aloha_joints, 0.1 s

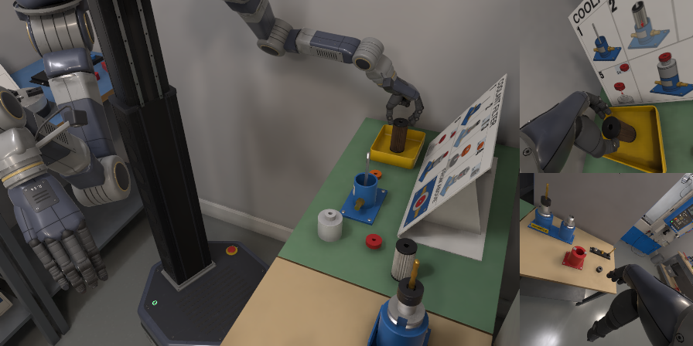R joints 25 37 16 109 15 -115 -31, 443 -392 330, 0 0 -100, 100 0 0, 96, tips 15 -12 123, 21 106 124, 4 106 125, -13 107 122, -28 104 102. L joints 104 42 -90 88 16 -61 45, 387 547 111, 0 0 -100, -60 -80 0, 46, tips 16 -15 124, 24 -76 126, 7 -76 125, -10 -43 56, -22 -42 51. Torso joints 714. Base. Camera 992 -455 838, -62 47 -63, 65 75 -7
[1.813, 0.728, -1.567, 1.541, 0.286, -1.062, 0.788, 0.48, 0.016, -0.015, 0.124, 0.024, -0.076, 0.126, 0.007, -0.076, 0.125, -0.010, -0.043, 0.056, -0.022, -0.042, 0.051, 0.442, 0.650, 0.287, 1.899, 0.261, -2.012, -0.542, 1.00, 0.015, -0.012, 0.123, 0.021, 0.106, 0.124, 0.004, 0.106, 0.125, -0.013, 0.107, 0.122, -0.028, 0.104, 0.102, 0.714, 0.000, 0.000, 0.000]

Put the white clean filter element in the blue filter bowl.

[1.771, 0.751, -1.547, 1.605, 0.307, -1.133, 0.794, 0.73, 0.016, -0.004, 0.124, 0.024, -0.089, 0.126, 0.007, -0.090, 0.125, -0.010, -0.041, 0.061, -0.021, -0.040, 0.055, 0.442, 0.650, 0.287, 1.898, 0.260, -2.011, -0.542, 1.00, 0.015, -0.012, 0.123, 0.021, 0.106, 0.124, 0.004, 0.106, 0.125, -0.013, 0.107, 0.122, -0.028, 0.104, 0.102, 0.714, 0.000, 0.000, 0.000]
